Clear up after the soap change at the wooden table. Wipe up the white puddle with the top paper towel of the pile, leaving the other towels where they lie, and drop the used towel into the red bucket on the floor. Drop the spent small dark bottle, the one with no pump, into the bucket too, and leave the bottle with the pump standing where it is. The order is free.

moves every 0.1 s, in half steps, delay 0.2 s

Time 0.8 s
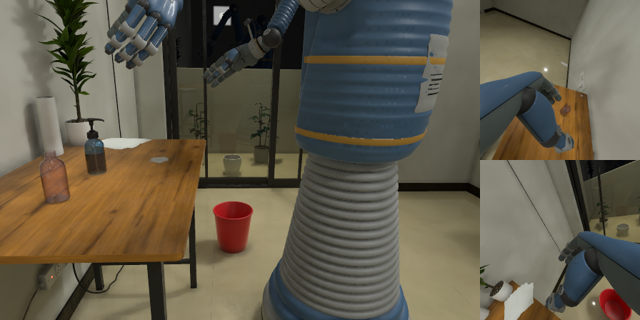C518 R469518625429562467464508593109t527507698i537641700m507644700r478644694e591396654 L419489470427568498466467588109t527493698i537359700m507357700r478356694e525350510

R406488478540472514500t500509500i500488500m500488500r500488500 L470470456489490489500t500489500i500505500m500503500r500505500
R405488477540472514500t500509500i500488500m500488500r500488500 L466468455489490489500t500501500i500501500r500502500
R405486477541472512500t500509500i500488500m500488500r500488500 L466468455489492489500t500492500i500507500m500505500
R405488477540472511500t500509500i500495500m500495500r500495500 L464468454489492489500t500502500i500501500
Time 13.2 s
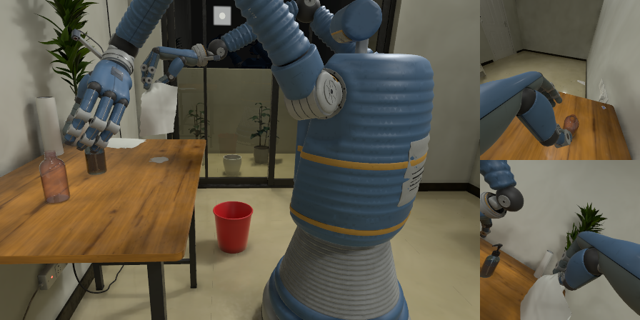C518 R416525563446581478421442483000t526564698i539583701m507580698r478581694e575448610 L399546441452582468445500583089t527483698i537368700m507367700r478366694e491433449

hold
hold
hold
hold
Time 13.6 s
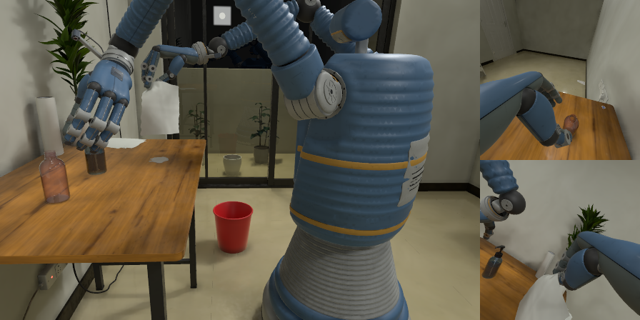C518 R417524562446581477420442482000t526564698i539583701m507580698r478581694e576447612 L399546441452582469445500583089t527483698i537368700m507367700r478366694e491433449

hold
hold
R514506480501498499500
R524514459500496497500
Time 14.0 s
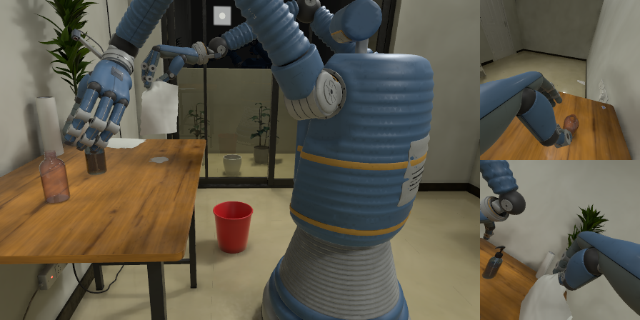C518 R417524562446581477421442482000t526564698i539583701m507580698r478581694e576448612 L399546441452582469445500583089t527483698i537368700m507367700r478366694e491433449

R538528428503492494500
R546538408503492494500
R550550395506490494500
R549556388506490494500
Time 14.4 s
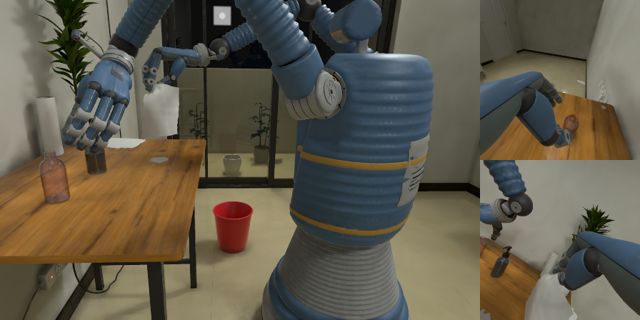C518 R420527555448582475420443480000t526564698i539583701m507580698r478581694e576446609 L399546441452582468445500583089t527483698i537368700m507367700r478366694e491433449

R544560389504492493500
R540562391504492493500
R534564394e468522432
R530568395501494496500e463532452
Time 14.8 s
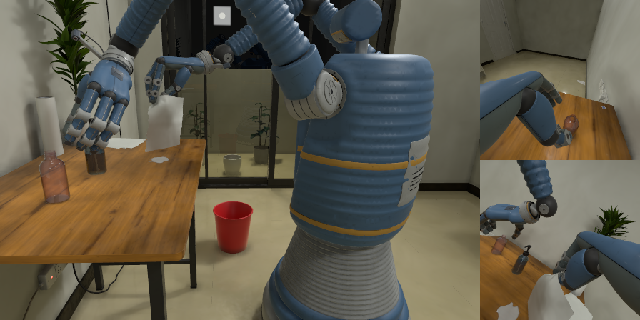C518 R428536538452584475420446474000t526565698i539583701m507580698r478581694e575443595 L399546441452582468445500583089t527483698i537368700m507367700r478366694e491433449

R525566398501494496500e457542469
R523566402e452552495
R522564404501494496500e445564522
R522564406e438578540
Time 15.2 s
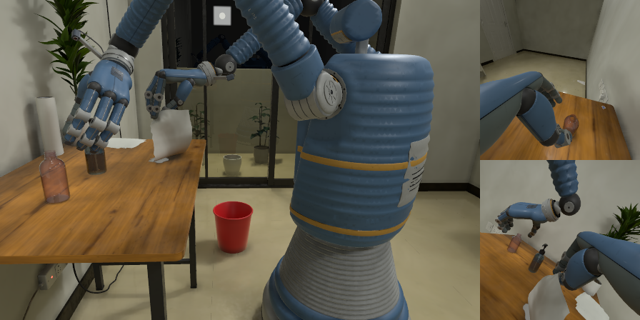C518 R432548521455586475419449471000t526565698i539583701m507580698r478581694e571445584 L399545441452582468445500583089t527483698i537368700m507367700r478366694e491433449

R522566406500496497500e431594553
R522568406500496497500e426614561
R516568432e431616564
R508562474499496499500e445604564
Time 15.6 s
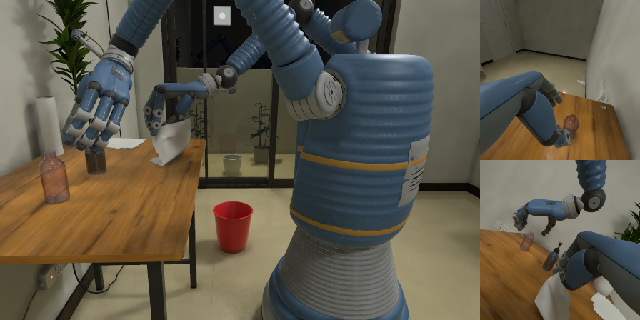C518 R435559506457587475418451470000t526565698i539583701m507580698r478581694e564454588 L399545441452582469445500583089t527483698i537368700m507367700r478366694e491433449

R497550525e464584568
R491536561e479566575
R488530578e488558575
R486526579e493552569
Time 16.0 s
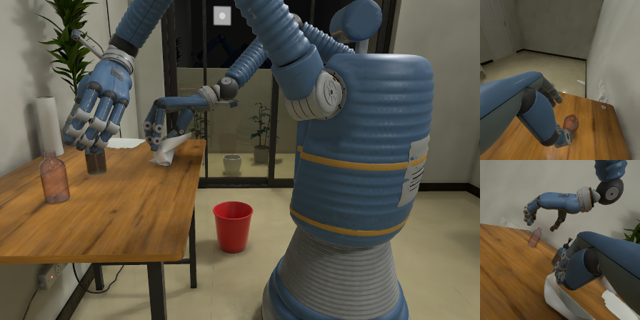C518 R436569501458587475418452468000t526565698i539583701m507580698r478581694e555468596 L399546441452582469445500584089t527483698i537368700m507367700r478366694e491433449

R491530564e493550555
R493534547
R499538527
R500540514
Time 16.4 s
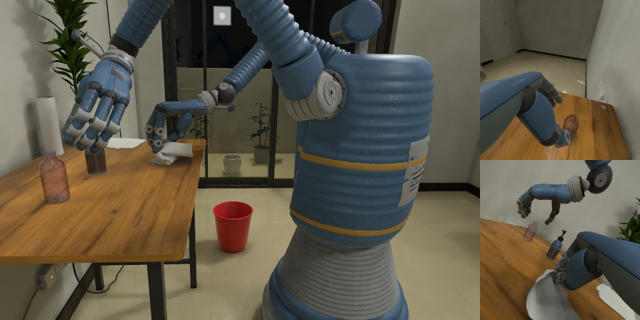C518 R434574513458587474419451468000t526565698i539583701m507580698r478581694e555476608 L399546441452582469445500583089t527483698i537368700m507367700r478366694e491433449

R501530504
R501518501
R503504500501500501500
hold
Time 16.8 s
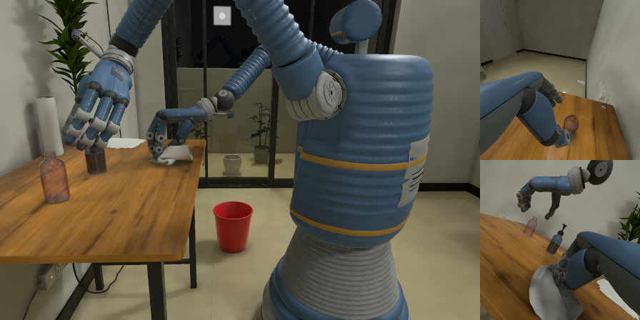C518 R433580515458587474419451468000t526565698i539583701m507580699r478581694e553482612 L399546441452582469445500583089t527483698i537368700m507367700r478366694e491433449

hold
R499504501
R475502500
R452500498
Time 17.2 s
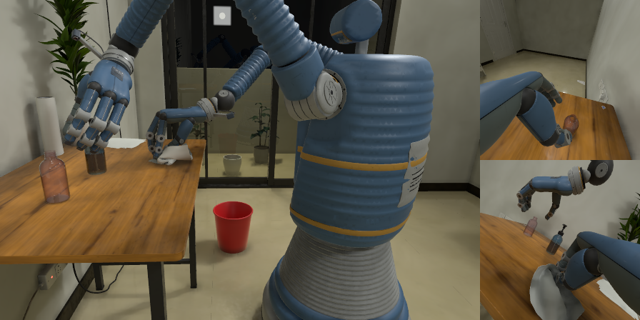C518 R433580515458587474419451468000t526565698i539583701m507581699r478581694e553482612 L399546441452582469445500583089t527483698i537368700m507367700r478366694e491433449

R448500491
R470500482
R520500472
R562500463
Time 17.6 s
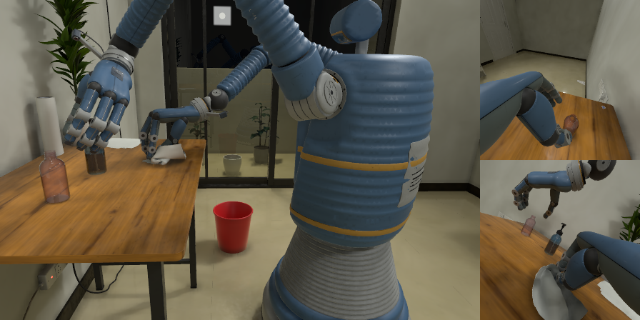C518 R427580515459588474418452467000t526565698i539583701m507581699r478581694e551483609 L399546442452582469445500583089t527483698i537368700m507367700r478366694e491433449

R575500461
R559500468
R507500484
R458500500
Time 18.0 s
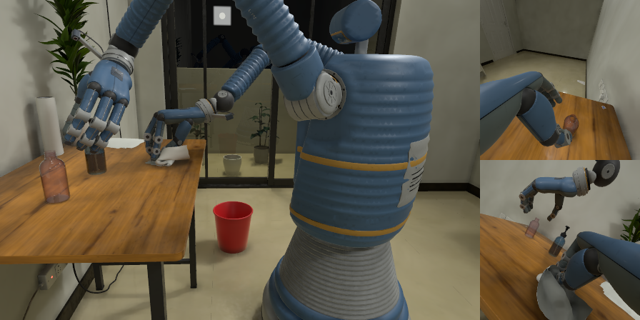C518 R434580510457587474419451468000t526565698i539583701m507581699r478581694e552481607 L399545441452582468445500583089t527483698i537368700m507367700r478366694e491433449

R424500512
R415500518
R448500510
R489500497e489524494
